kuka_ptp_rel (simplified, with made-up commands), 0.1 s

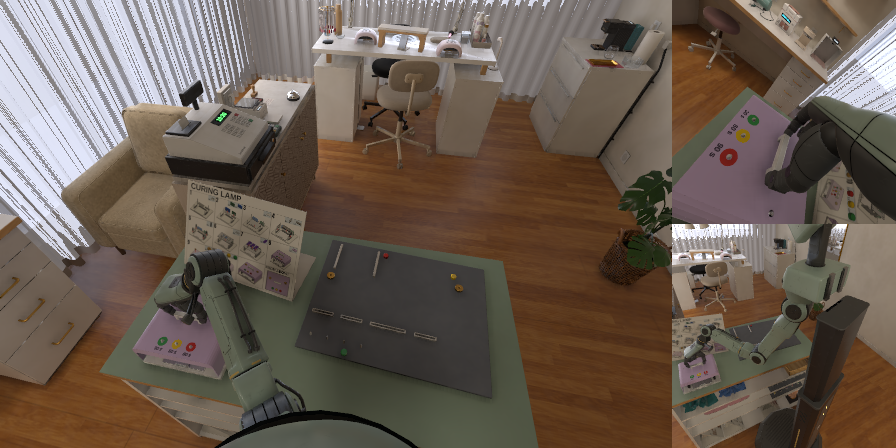R joints -21 21 86 26 -80 -44, 599 309 128, 1 0 -100, 39 92 1, 46, tips 20 12 149, 19 101 150, 8 54 76, -13 51 67. Torso joints 769. Base. Camera 110 -13 921, 69 -11 -72, -16 -99 0

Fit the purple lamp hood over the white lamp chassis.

PTP_REL {A1 -0.03, A2 -0.04, A3 -0.35, A4 0.01, A5 0.36, A6 -0.14}
GRIP(31.0)
